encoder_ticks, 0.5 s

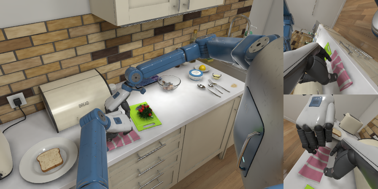R joints 43 68 -62 104 83 -42 -9, 660 -354 985, -8 10 -99, 78 62 0, 38, tips 21 25 176, 21 107 178, 9 62 105, -14 57 94, -30 55 85. L joints 61 8 -80 79 93 -57 -89, 638 -259 991, 29 -34 -89, 76 65 0, 38, tips 21 -26 176, 21 -108 178, 9 -62 106, -14 -57 94, -30 -55 84. Torso joints 568. Camera 370 439 1765, 16 -80 -58, -98 -19 -2
2535,2822,1347,3232,2993,1568,1945,38,21,25,176,21,107,178,9,62,105,-14,57,94,-30,55,85,2744,2140,1134,2951,3106,1402,1030,38,21,-26,176,21,-108,178,9,-62,106,-14,-57,94,-30,-55,84,568

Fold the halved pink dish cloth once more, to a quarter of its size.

2530,2786,1339,3210,2964,1573,1956,38,21,25,176,22,107,178,9,62,105,-14,57,94,-30,55,84,2717,2110,1122,2923,3086,1421,1012,38,21,-25,176,21,-108,178,9,-62,105,-14,-57,94,-30,-55,84,569
